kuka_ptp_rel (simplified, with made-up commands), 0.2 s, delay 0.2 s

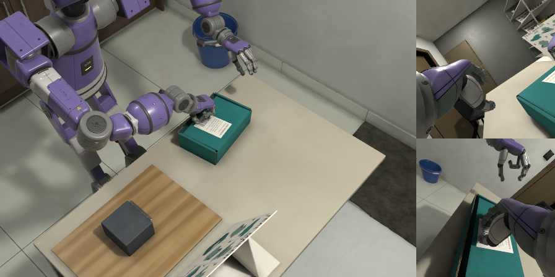R joints 86 7 -95 88 68 -42 0, 388 191 889, 0 4 -100, 11 99 4, 28, tips 15 25 124, 24 68 125, 6 68 125, -10 40 66. L joints 34 100 -68 115 98 42 -16, 419 406 976, 66 -10 -75, -74 12 -67, 52, tips 15 -13 124, 24 -80 125, 6 -80 125, -10 -40 66. Torso joints 485. Base. Camera 1214 -664 2246, -43 46 -78, 75 66 -3

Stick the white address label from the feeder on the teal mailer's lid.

R: PTP_REL {A1 1.76, A2 3.12, A3 1.87, A4 5.88, A5 -2.46, A6 -2.14, A7 5.27}
R: GRIP(36.1)
R: SET_thumb({thumb_x 0.1, thumb_y -5.5, thumb_z 0.3})
R: SET_index({index_x 0.1, index_y 5.3, index_z -0.5})
R: SET_middle({middle_x 0.0, middle_y 6.3, middle_z 0.1})
L: PTP_REL {A1 -0.12, A2 0.84, A3 0.05, A4 -0.33, A5 -1.86, A6 -0.48, A7 2.13}
L: GRIP(60.2)
L: SET_thumb({thumb_x 0.1, thumb_y 5.0, thumb_z 0.0})
L: SET_index({index_x 0.0, index_y -6.0, index_z 0.0})
L: SET_middle({middle_x 0.0, middle_y -6.0, middle_z 0.0})
